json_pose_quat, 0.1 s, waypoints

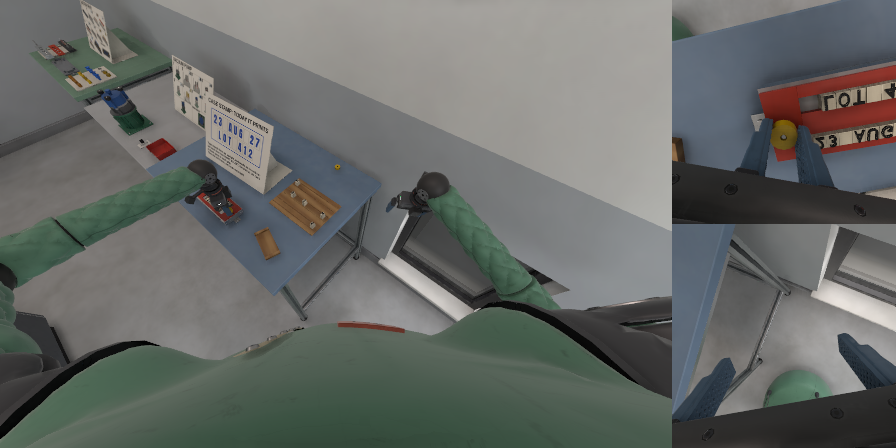R 583 -309 107, 28 8 -96, -18 -98 -13, 110. L 700 379 49, 0 0 -100, 95 33 0, 25. Base. Camera 129 -5 799, 52 -5 -85, -10 -99 0
{"right": {"position": [0.583, -0.309, 0.107], "rotation": [0.054, -0.985, 0.097, -0.135], "gripper": 0.110}, "left": {"position": [0.700, 0.379, 0.049], "rotation": [0.001, -0.580, -0.814, 0.001], "gripper": 0.025}, "base": [0.000, 0.000, 0.000]}

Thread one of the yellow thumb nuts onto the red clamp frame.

{"right": {"position": [0.583, -0.310, 0.107], "rotation": [0.054, -0.985, 0.094, -0.134]}, "left": {"position": [0.701, 0.376, 0.050], "rotation": [-0.002, -0.696, -0.718, 0.000], "gripper": 0.016}, "base": [0.000, 0.000, -0.001]}
